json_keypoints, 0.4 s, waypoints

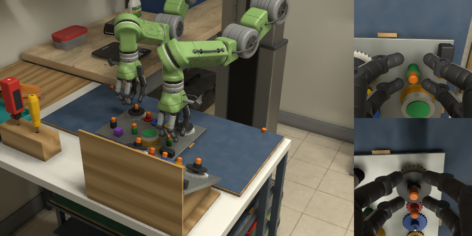R 518 -87 80, 0 0 -100, -99 -11 0, 23, tips 18 -20 146, 18 19 146, -18 20 146, -18 -19 147. L 583 150 70, 0 0 -100, 99 12 0, 23, tips 19 20 147, 18 -19 146, -18 -19 146, -18 20 147. Base. Camera 1470 883 793, -67 -54 -50, -63 78 -1
{"right": {"points": [517.9, -87.4, 199.8, 539.5, -85.1, 79.8, 496.8, -89.9, 79.7], "thumb": [18.4, -19.5, 146.2], "index": [18.4, 19.4, 146.4], "middle": [-18.4, 19.5, 146.5], "ring": [-18.4, -19.1, 146.6]}, "left": {"points": [582.6, 149.5, 190.1, 603.8, 152.4, 70.1, 561.3, 147.4, 70.1], "thumb": [18.7, 19.7, 146.5], "index": [18.4, -19.1, 146.3], "middle": [-18.4, -19.3, 146.4], "ring": [-18.4, 19.9, 146.6]}, "base": [0.0, 0.0, 0.000]}

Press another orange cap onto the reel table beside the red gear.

{"right": {"points": [517.3, -88.5, 196.1, 539.5, -84.7, 76.2, 496.0, -90.0, 76.0], "thumb": [18.4, -19.9, 146.2], "index": [18.4, 20.1, 146.4], "middle": [-18.4, 20.5, 146.5], "ring": [-18.4, -18.9, 146.3]}, "left": {"points": [583.9, 150.7, 186.5, 604.7, 153.2, 66.3, 561.1, 148.1, 66.6], "thumb": [18.7, 20.3, 146.0], "index": [18.4, -20.0, 146.2], "middle": [-18.4, -20.1, 146.4], "ring": [-18.4, 20.0, 146.1]}, "base": [-0.2, -0.2, 0.000]}
